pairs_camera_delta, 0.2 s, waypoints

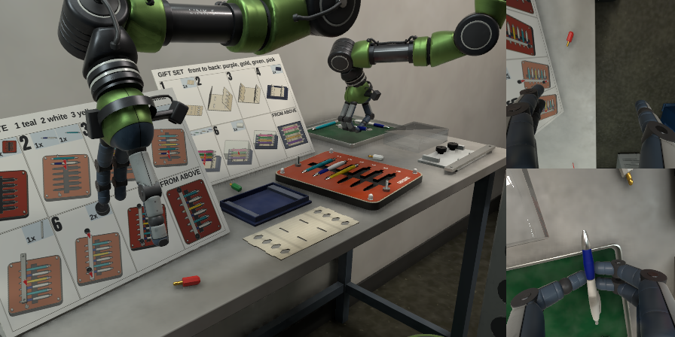R 309 -109 1488, 0 98 22, -81 13 -57, 7, tips 0 -12 129, 12 12 131, -12 12 131. L -149 52 619, 1 94 34, 58 28 -77, 126, tips 0 75 145, 12 -74 147, -12 -74 147. Base. Camera 449, -1 -94 -34

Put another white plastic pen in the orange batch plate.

R: position x=-8 y=-11 z=-29 rotation rx=-1.7 ry=+6.4 rz=+9.8 grip=-7 thumb thumb_x=+0 thumb_y=+2 thumb_z=-2 index index_x=+0 index_y=-2 index_z=-2 middle middle_x=+0 middle_y=-3 middle_z=-1 | L: position x=+0 y=+0 z=+0 | base forward=+0 left=+0 turn_left=+0.0
